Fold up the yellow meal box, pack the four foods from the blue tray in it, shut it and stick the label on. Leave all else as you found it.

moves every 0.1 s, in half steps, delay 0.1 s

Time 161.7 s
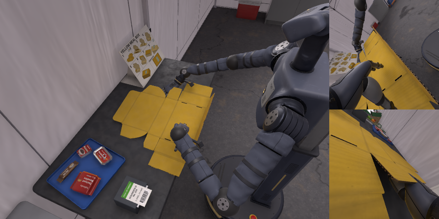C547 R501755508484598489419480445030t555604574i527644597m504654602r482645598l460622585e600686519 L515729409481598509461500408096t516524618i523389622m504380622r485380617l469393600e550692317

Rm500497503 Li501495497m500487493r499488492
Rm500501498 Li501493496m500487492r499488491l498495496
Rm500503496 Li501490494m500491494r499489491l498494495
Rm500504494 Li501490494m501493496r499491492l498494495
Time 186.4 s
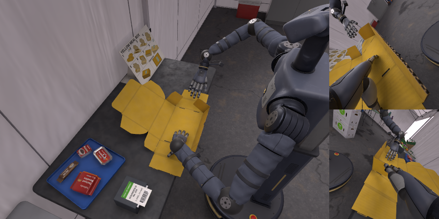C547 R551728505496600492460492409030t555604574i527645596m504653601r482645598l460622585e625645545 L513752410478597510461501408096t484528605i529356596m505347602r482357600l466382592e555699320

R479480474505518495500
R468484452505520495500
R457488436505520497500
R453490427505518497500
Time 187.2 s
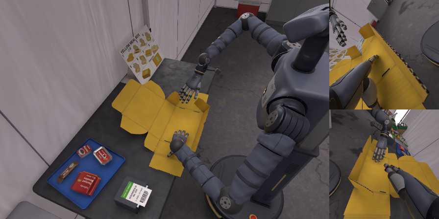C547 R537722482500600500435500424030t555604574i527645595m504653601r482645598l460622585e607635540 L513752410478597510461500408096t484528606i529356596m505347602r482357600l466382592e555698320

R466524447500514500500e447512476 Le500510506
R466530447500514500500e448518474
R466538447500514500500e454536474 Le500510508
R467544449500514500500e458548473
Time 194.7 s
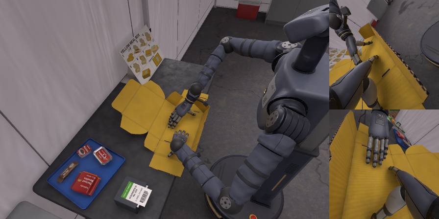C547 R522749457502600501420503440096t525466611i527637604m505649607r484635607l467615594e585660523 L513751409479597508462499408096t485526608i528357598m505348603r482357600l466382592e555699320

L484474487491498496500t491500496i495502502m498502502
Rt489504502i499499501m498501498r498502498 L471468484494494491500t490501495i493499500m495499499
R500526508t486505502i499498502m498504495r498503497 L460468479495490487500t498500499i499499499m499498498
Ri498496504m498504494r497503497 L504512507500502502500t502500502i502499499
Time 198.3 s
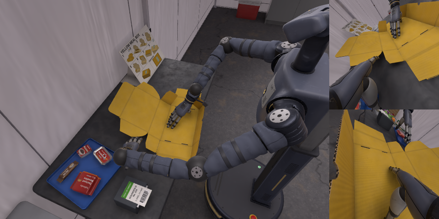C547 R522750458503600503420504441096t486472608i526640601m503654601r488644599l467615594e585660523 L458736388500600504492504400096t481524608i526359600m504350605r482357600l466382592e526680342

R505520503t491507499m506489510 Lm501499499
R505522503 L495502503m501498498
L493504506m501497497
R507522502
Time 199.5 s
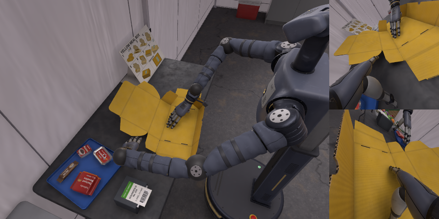C547 R522751458501600502420502440096t477474604i526641600m503655601r488644599l467615594e585661523 L457736388500600504492504400096t553485623i526357598m504349604r482356599l464382590e526679343

Rt510501506m499489511 Lt506413452m500498498l496496495
Rt510501506m501489511 Lm500499498
Li500500499
Lt488490495m500497497
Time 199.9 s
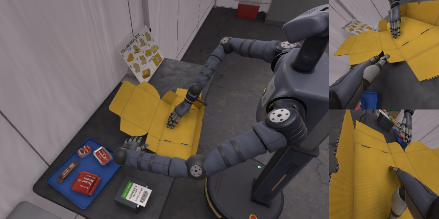C547 R521750458501600502421502439096t479473605i526641601m503653602r488644599l467615594e585660523 L457736388500600504492504400034t564402578i527356597m504349605r482356598l460378586e526679343

L500506498t493496498
L504510493500498500500t496498499m500496495
L509516487500494500500t497499500
R510526500 L512524483500492500500t500499500i500500501m500499499
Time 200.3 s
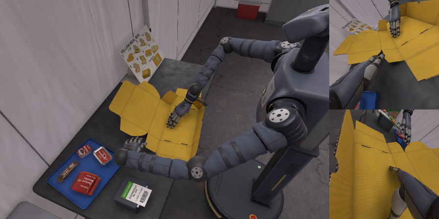C547 R521750458501600502421502439096t479473605i527641601m503653602r488644599l467615594e585660523 L458737387500600504493504400030t556397575i527356596m504346602r482356598l460378586e527680342

L512530483500492498500t500499500m500501501
L511534487500492498500t502500500
L509538494500494500500t500500499
L504542499t499500500i500500499
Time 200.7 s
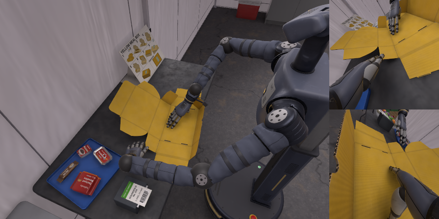C547 R521750458501600502421502439096t479473605i526641601m503653602r488644599l467615594e585660523 L461744384500600504499504400030t557396574i527356597m504347602r482356598l460378586e531684337

L503538503t501500500
L504528507t499499500i500500499
L514512507
L526498504t501500500
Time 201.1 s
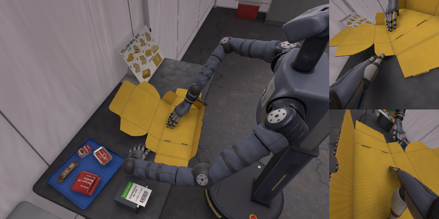C547 R521750458501600502421502439096t479473605i526641601m503653602r488644599l467615594e585660523 L464750385500600504500504400029t557396574i527357596m504347602r482356598l460378586e533688338

L529488501502500500500t499500500i500501501
L529486501504500499500i501501502
L525486500508500500500t497499501i501501502
L525486500510500500500t495498500
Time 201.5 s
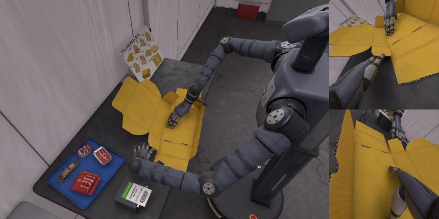C547 R521750458501600502421502439096t479473605i526641601m503653602r488644599l467615594e585660523 L470747385500600506500506400030t557397574i526357597m504347602r482355598l460378586e537690331

L525488500512502499500t498499500i501499499
L527490500512504499500t501500500i501499499e521504470
L526494504510504500500
L523496509508504498500i501499498
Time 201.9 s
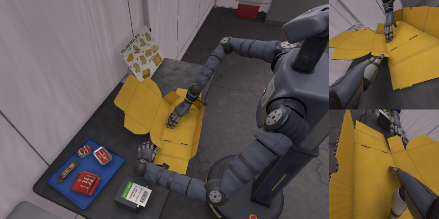C547 R521750458501600502421502439096t479473605i526641601m503653602r488644599l467615594e585660523 L476744385500599514499514401029t555396574i526357598m504347602r482355598l460378586e542691325

L523498517506506499500
L522498521502508500500
L519500526500508500500t501501500
L514500530500510500500t500501500i502499500
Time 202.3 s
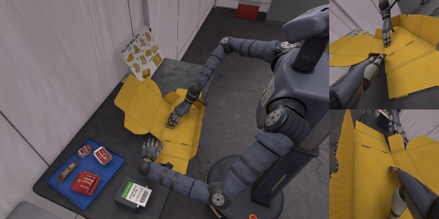C547 R521750458501600502421502439096t479473605i526641601m503653602r488644599l467615594e585660523 L481743389501599517494517402029t555396574i526357597m504347602r482355598l460378586e545693322

L510502533500510500500t500501500i502500500
L507502535500508500500t500499500i502500500
L509504535500508498500i500501500
L509504535500508498500i499500500m502499500
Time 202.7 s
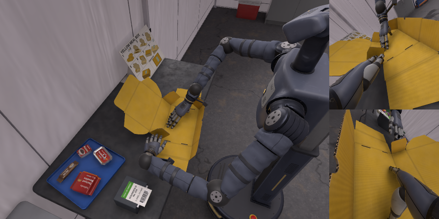C547 R521750458501600502421502439096t479473605i526641601m503653602r488644599l467615594e585660523 L484743396502598517488518402029t556396574i528357597m503347603r482355598l460378586e544694325

L507504535500506500500
L504506532500504500500m502499499
L500506527498504500500
L499506519498504500500
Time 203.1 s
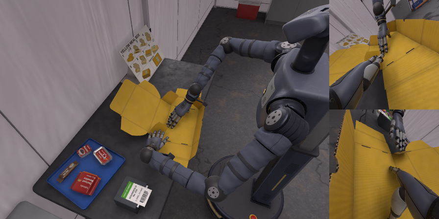C547 R521750458501600502421502439096t479473605i526641601m503653602r488644599l467615594e585660523 L486744403503598518484518403029t555396574i527357597m505347603r482355598l460378586e543695330

L499506513
hold
Lm499499498
L496502501m499497496
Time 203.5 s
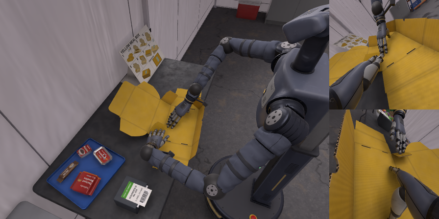C547 R521750458501600502421502439096t479473605i526641601m503653602r488644599l467615594e585660523 L486744405503598517483517403028t555396574i527357597m505349605r482355598l460378586e542695332

Lm499497495
Lm499496494
Lm499496494
L498504499m499497494
Lm499497494
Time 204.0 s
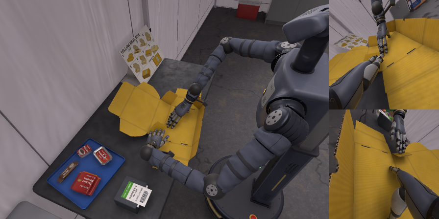C547 R521750458501600502421502439096t479473605i526641601m503653602r488644599l467615594e585660523 L486744405503599517483517403028t555396574i527357597m505348605r482355598l460378586e542695332

Lm499497493
Lm499497493
Lm499497493
L497502497m500500497
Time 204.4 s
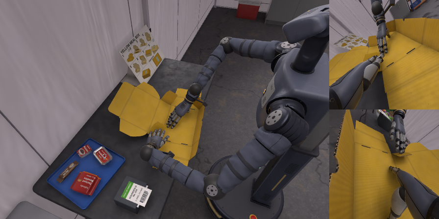C547 R521750458501600502421502439096t479473605i526641601m503653602r488644599l467615594e585660523 L486744405503598517483517403030t555396574i527357597m504346600r482355598l460378586e542695332

L494500485498498499500m500502502
L491498471496496499500m501501504
L489496455496494501500m500501504
L492496444494494501500m500501503
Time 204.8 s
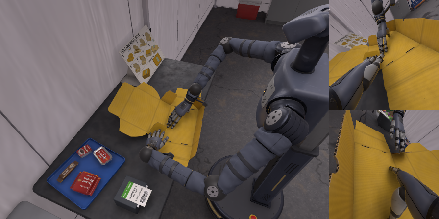C547 R521750458501600502421502439096t479473605i526641601m503653602r488644599l467615594e585660523 L485744401503599516484516403030t555396574i527357597m504345598r482355598l460378586e543695330

L502496442492494500500m500502503
L511496444492492500500
L522496449494490500500
L532498453496488499500
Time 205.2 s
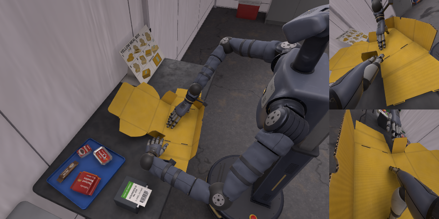C547 R521750458501600502421502439096t479473605i526641601m503653602r488644599l467615594e585660523 L486742388501599511489511401029t555396574i527357597m504347602r482355598l460378586e546692320

L541502451496486499500e544478435
L547504449496486499500
L551504450496488499500
L556504453496488499500
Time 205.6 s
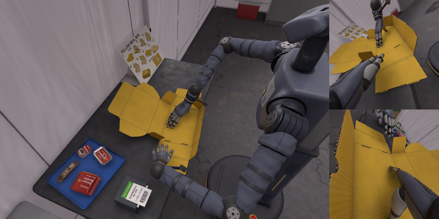C547 R521750458501600502421502439096t479473605i526641601m503653602r488644599l467615594e585660523 L496742376500600507501507400029t555396574i527357597m504347602r482355598l460378586e559686303

L560506458498486499500
L561508464500486498500
L562510468500486500500
L563512472500486500500
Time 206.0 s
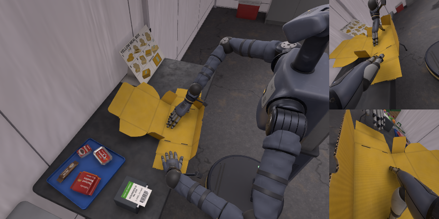C547 R521750458501600502421502439096t479473605i526641601m503653602r488644599l467615594e585660523 L508743367499600506510506401029t555396574i527357597m504347602r482355598l460378586e567679293

L564514476501486498500
L565516478501488498500
L565514482502488500500
L566512485502488500500
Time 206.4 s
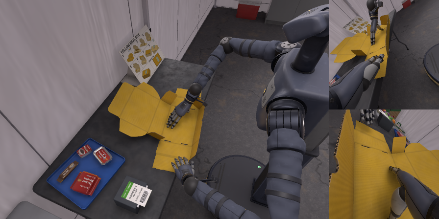C547 R521750458501600502421502439096t479473605i526641601m503653602r488644599l467615594e585660523 L524745361498600507521507403029t555396574i527357597m504347602r482355598l460378586e578664283

L570512493502490500500
L570514501502492500500e545484489
L567512512502494500500e544496493
L557510523502494500500
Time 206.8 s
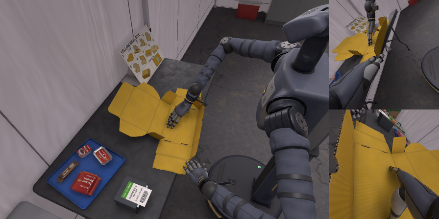C547 R521750458501600502421502439096t479473605i526641601m503653602r488644599l467615594e585660523 L538747360497600509528509404029t555396574i527357597m504347602r482355598l460378586e586660280

L541510533504494501500
L522508540504494501500
L506506540504494501500
L498504533504496501500
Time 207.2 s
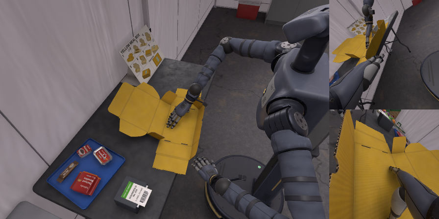C547 R521750458501600502421502439096t479473605i526641601m503653602r488644599l467615594e585660523 L548749367496599511533512406029t555396574i527357597m504347602r482355598l460378586e597669282

L496502517
L495502505
hold
hold
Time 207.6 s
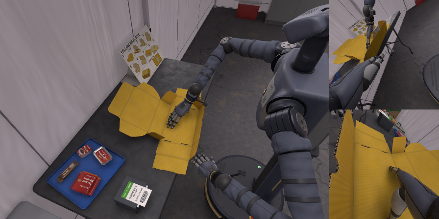C547 R521750458501600502421502439096t479473605i526641601m503653602r488644599l467615594e585660523 L548750371495599513534514407029t555396574i527357597m504347602r482355598l460378586e598672283

L492500502
L486500503502500500500
L481502505
L475504506502500501500
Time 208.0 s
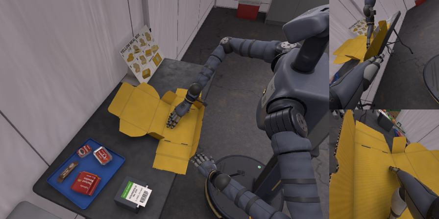C547 R521750458501600502421502439096t479473605i526641601m503653602r488644599l467615594e585660523 L547749371495599514534514407029t555396574i527357597m504347602r483355598l460378586e597672284

L471502509
L472502511502500501500
L470500514504502501500
L468500514502506500500r499499499
